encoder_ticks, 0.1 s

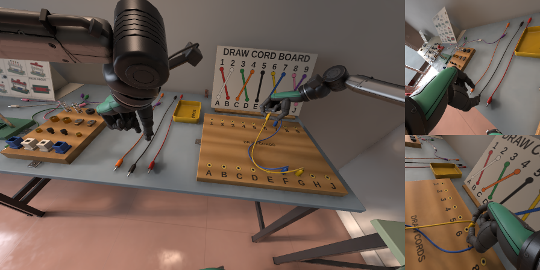R joints -48 107 59 82 128 -55 -21, 593 -374 852, -12 28 -95, 92 40 0, 2, tips 17 34 106, 20 57 108, 7 45 63, -10 43 56, -22 41 51. L joints 132 29 -96 117 82 -107 124, 476 66 935, 1 -1 -100, -75 -66 -1, 12, tips 15 -28 124, 15 -66 125, 6 -44 74, -10 -40 66, -22 -39 59. Torso joints 127. Base. Camera 215 -18 1162, 70 -18 -69, -19 -98 6
1502,3269,2717,2981,3502,1427,1804,2,17,34,106,20,57,108,7,45,63,-10,43,56,-22,41,51,3555,2373,953,3379,2983,826,3461,12,15,-28,124,15,-66,125,6,-44,74,-10,-40,66,-22,-39,59,127,0,0,2048

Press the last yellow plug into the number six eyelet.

1505,3267,2718,2981,3501,1425,1803,0,18,44,101,21,47,103,7,45,63,-10,43,56,-22,41,51,3628,2371,851,3391,3080,839,3615,11,15,-28,124,15,-65,125,6,-44,74,-10,-40,66,-21,-39,59,126,0,0,2048
